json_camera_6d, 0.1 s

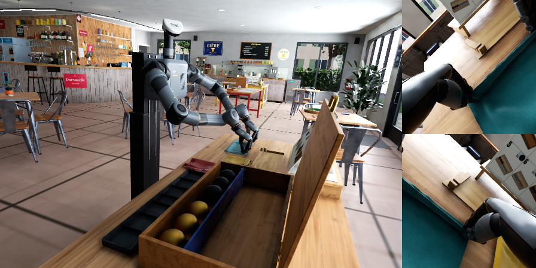R 255 97 1510, -11 96 28, 95 18 -27, 0, tips 16 40 124, 24 51 125, 6 52 127, -13 48 121. L 334 46 1716, -11 95 28, -84 -24 48, 0, tips 13 -44 122, 24 -49 124, 6 -52 127, -13 -48 121. Base. Camera 495, 6 -96 -26
{"right": {"position": [0.255, 0.097, 1.510], "rotation": [0.307, -0.232, 0.923, 0.946, 0.183, -0.269], "gripper": 0.000, "thumb": [0.016, 0.040, 0.124], "index": [0.024, 0.051, 0.125], "middle": [0.006, 0.052, 0.127], "ring": [-0.013, 0.048, 0.121]}, "left": {"position": [0.334, 0.046, 1.716], "rotation": [-0.525, 0.184, -0.831, -0.844, -0.236, 0.481], "gripper": 0.000, "thumb": [0.013, -0.044, 0.122], "index": [0.024, -0.049, 0.124], "middle": [0.006, -0.052, 0.127], "ring": [-0.013, -0.048, 0.121]}, "base": [0.000, 0.000, 0.000]}

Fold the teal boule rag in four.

{"right": {"position": [0.258, 0.097, 1.510], "rotation": [0.308, -0.232, 0.923, 0.946, 0.183, -0.269], "gripper": 0.000, "thumb": [0.018, 0.042, 0.122], "index": [0.024, 0.053, 0.124], "middle": [0.006, 0.056, 0.125], "ring": [-0.014, 0.056, 0.121]}, "left": {"position": [0.337, 0.048, 1.714], "rotation": [-0.525, 0.184, -0.831, -0.844, -0.236, 0.481], "gripper": 0.000, "thumb": [0.017, -0.041, 0.122], "index": [0.024, -0.054, 0.124], "middle": [0.006, -0.055, 0.125], "ring": [-0.014, -0.057, 0.121]}, "base": [0.000, 0.000, 0.000]}
